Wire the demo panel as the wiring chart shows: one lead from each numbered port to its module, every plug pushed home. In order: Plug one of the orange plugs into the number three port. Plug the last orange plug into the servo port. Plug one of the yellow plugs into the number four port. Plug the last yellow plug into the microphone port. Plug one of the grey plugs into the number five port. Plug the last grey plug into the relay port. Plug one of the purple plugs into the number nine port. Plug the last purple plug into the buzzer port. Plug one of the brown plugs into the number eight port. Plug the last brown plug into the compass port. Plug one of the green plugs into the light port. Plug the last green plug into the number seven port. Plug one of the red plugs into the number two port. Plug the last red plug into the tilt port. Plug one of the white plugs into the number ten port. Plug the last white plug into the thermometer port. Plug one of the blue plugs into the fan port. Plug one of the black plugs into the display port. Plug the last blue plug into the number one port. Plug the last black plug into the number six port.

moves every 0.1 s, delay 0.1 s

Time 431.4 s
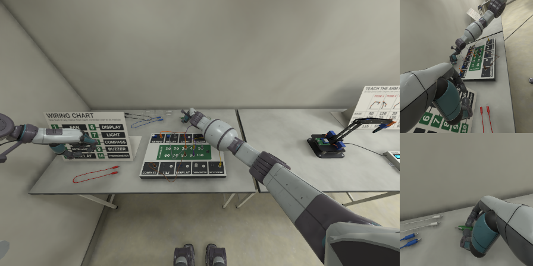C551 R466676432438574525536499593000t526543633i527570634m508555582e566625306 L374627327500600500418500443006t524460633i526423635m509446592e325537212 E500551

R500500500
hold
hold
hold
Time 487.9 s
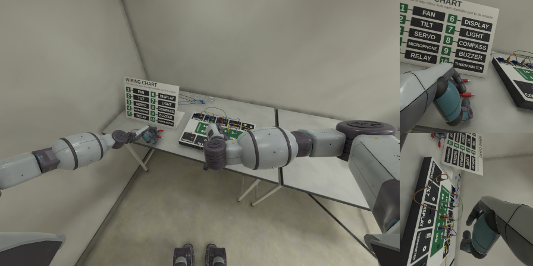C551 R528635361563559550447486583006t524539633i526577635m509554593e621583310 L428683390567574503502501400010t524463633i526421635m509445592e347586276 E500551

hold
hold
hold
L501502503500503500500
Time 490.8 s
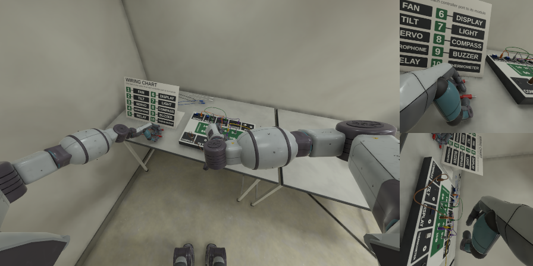C551 R528635361563559550447486583006t524539633i526577635m509554593e621583310 L429685395566574492486501401008t524462632i526420635m509445592e353593280 E500551

Lt498503502
Lt499501502i500502500
Lt499497501i500505500
Li501505500
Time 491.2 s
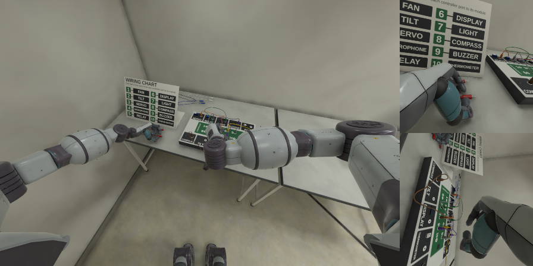C551 R528635361563559550447486583006t524539633i526577635m509554593e621583310 L429685395566574492486501401008t525462632i526421635m509445592e353593280 E500551

Lt499497501i500505500
L502504500t499498501i501505500
Lt499498500i501505500
Lt499497500i501505500
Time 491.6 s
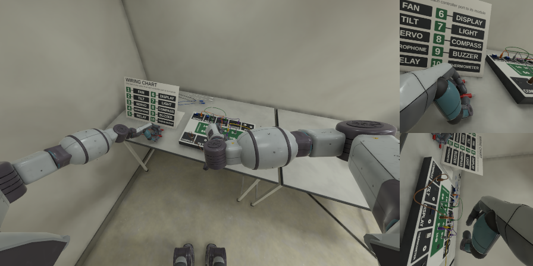C551 R528635361563559550447486583006t524539633i526577635m509554593e621583311 L429685395566574492486501401002t526459633i527427635m509446592e353593280 E500551

Lt499501500i500501499
Lt499497499i501504498m500500499
Lt499492497i501508496m500501496
L501502500t500490496i502510495
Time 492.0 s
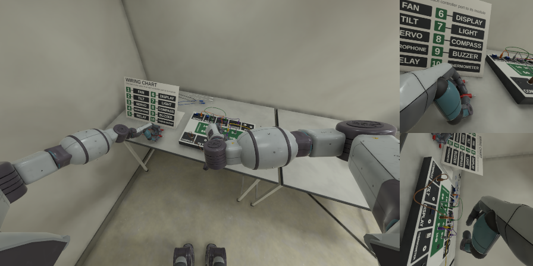C551 R528635361563559550447486583006t524539633i526577635m509554593e621583310 L429685395566574492486501401000t526458632i528430635m509445592e353594280 E500551

L501499500m500500496
L501494500m500500496
L501487500t500492497i501508496m500500496
L500480500t500495499i500505498m500500496
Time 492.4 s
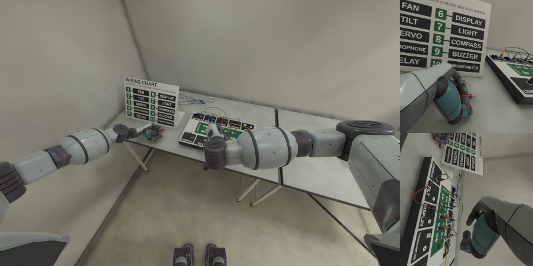C551 R528635361563559550447486583006t524539633i526577635m509554593e621583310 L430684394566574492486501401000t525457632i528431635m509446587e352593279 E500551

L499477499t500496499i500504498m500500496
L500478499m500500496
L500485500t500496498m500500497
L500491501m500499497
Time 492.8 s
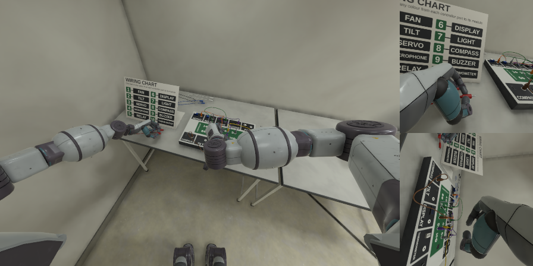C551 R528635361563559550447485583006t524539633i526577635m509554593e621583310 L430675394566574492487501401000t525457633i528431635m509446582e349587279 E500551

hold
hold
hold
R501499502505500503500 L506485501500506503500e499485510
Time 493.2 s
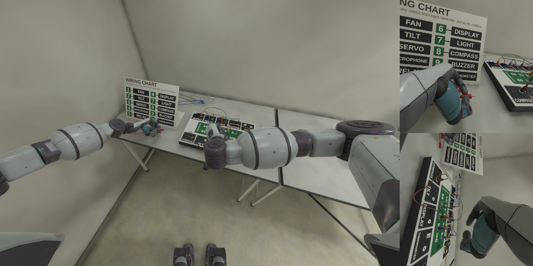C551 R528635361563559550447486583006t524539633i526577635m509554593e621583310 L430673395566574492486501401000t524457633i528431635m509445579e348586279 E500551

R502499504510499505500 L512471502501512508500
R504499504512499507500 L516463504502516510500t501495498m500499500
R505500503512499507500 L518471502502516511500t501494497i501505497
R503500503512500507500 L519475503502516510500t501493497i501506497
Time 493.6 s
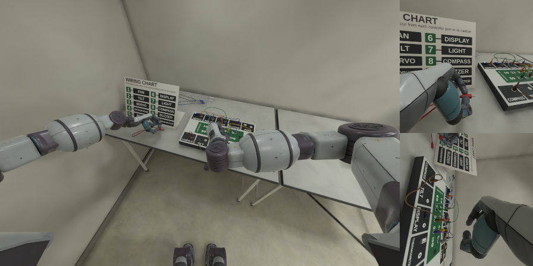C551 R528634363559557557448473581006t524539633i526577635m509554593e623585308 L433664395558580485473501404000t524457633i528431635m509445579e348578284 E500551

R502499504513500507500 L520478504503516510500t501492496i501507496
R502500503512500507500e504506494 L522484503504517510500t501491496i501508496
R503500503512500507500 L523487503505516510500t501492496
R502499503512500507500 L524489503505516509500t500493497i501506497e513491522
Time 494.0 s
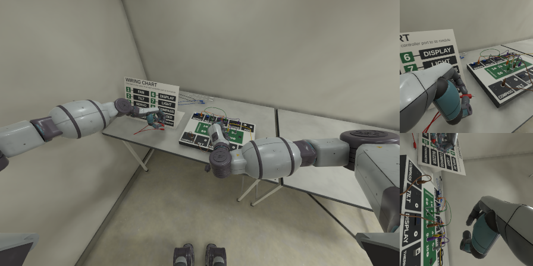C551 R529634364553553566452455575006t524539633i526577635m509554593e625588304 L441656395542588478452501412000t525457633i527431635m509444579e351572292 E500551

R502500503512500507500 L523491503505516508500t500496498i501504498
R502500502512500507500 L524493503506516508500
R502500503512501507500 L523496502507516508500
R502499503512501507500e498507497 L523495502508516507500
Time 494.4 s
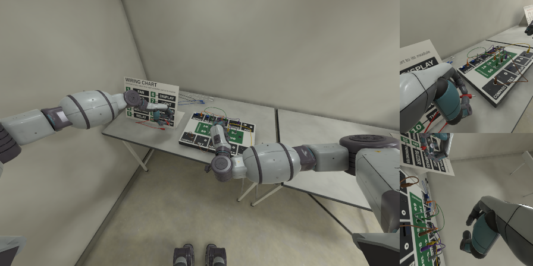C551 R529633366548546574458438566006t524539633i526577635m509554593e626591301 L449652396526594478434500425000t524457633i528431635m509444579e357570300 E500551

R502499503512501508500 L522496502508516506500
R502499504512501508500e499514491 L522497502508516506500
R503500504511501508500e500520485 L522498502508515506500
R505499507509501506500e500515488 L522497502509515505500
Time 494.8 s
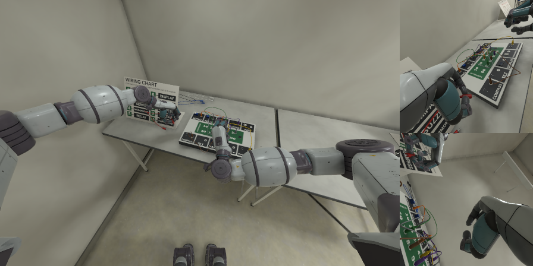C551 R530632367544539581466424555006t524539633i526577635m509554593e625595299 L458651397512598485418501442000t524457633i528431635m509444579e363569306 E500551

R505497509508501505500 L522496502509516504500
R503498508 L521498501510516504500
R501499504502500501500 L521499502510515503500e511499510
L521499502510515502500
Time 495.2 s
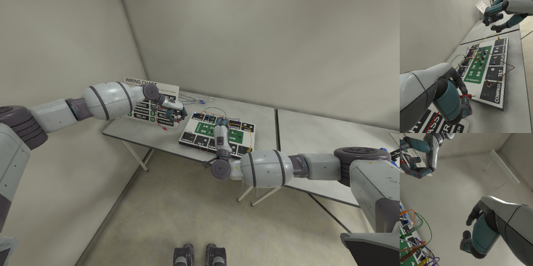C551 R531631370543534584473416547006t524539633i526577635m509554593e625599296 L467650399503600496407502462000t524457633i528431635m509444579e368570311 E500551

L521498501511516502500
L521499500511516502500
L521499501511515501500
L521499501511515499500
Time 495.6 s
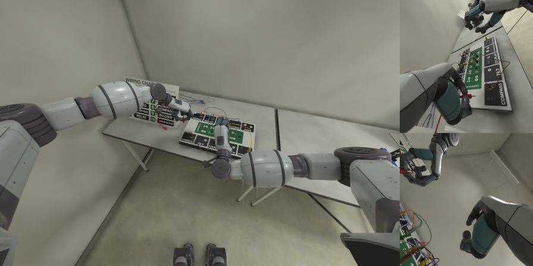C551 R531631371543533584473416547006t524539633i526577635m509554593e625599296 L475649400501599512401503484000t524457633i528431635m509444579e372570314 E500551

L521501501511515499500t501495498
L520499501511515498500t501494497i501505497
L521499501511515498500t501495498i501504498e508507504
L521501501511515497500
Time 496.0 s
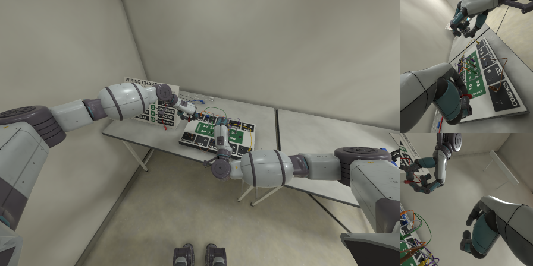C551 R531631371543533584473416547006t524539633i526577635m509554593e625599296 L484649401507596526400505506000t524457633i528431635m509444579e375574316 E500551

L521500502511515496500i500504498
L521501501511515496500
L522501501511515495500t501494497i501505497
L523501501511515495500t501495498i501504498
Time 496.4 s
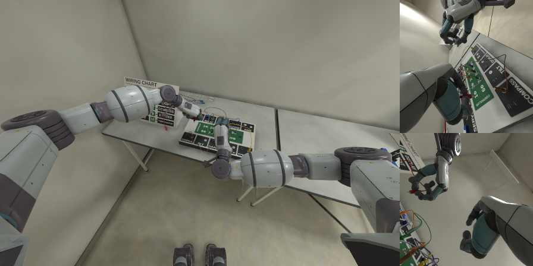C551 R531631371543533584473416547006t524539633i526577635m509554593e625599296 L493648402518591538404507528000t525457633i527431635m509444579e379579316 E500551

L522502501510514494500
L524501501510514493500t500496498e515518501
L524503502510515493500e517519501
L525503502510515492500e521521502
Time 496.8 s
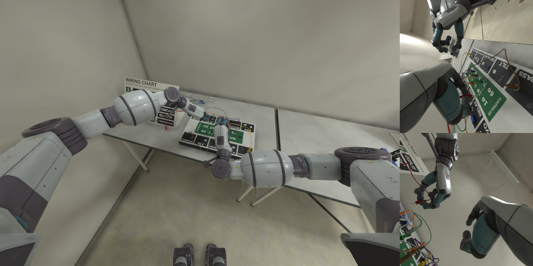C551 R531631371543533584473416547006t524539633i526577635m509554593e625599296 L503648402534582546413509549000t525457633i528431635m509444579e385587316 E500551

L527506502509514492500
L528507502509514491500
L528511502509514491500
L525521502508514491500
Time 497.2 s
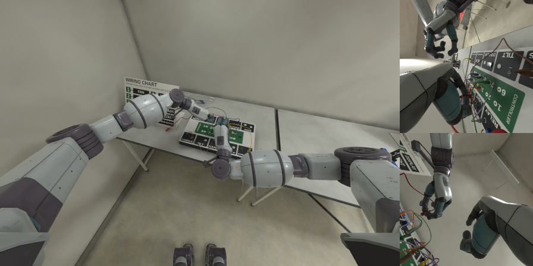C551 R531631371543533584473416547006t524539633i526577635m509554593e625599296 L515649404553571547427511567000t524457633i528431635m509444579e394596317 E500551

L520528502507512491500e535524500
L511531501504507494500e526518499
L504527501t500495498e515512498
R500500500 L500518499
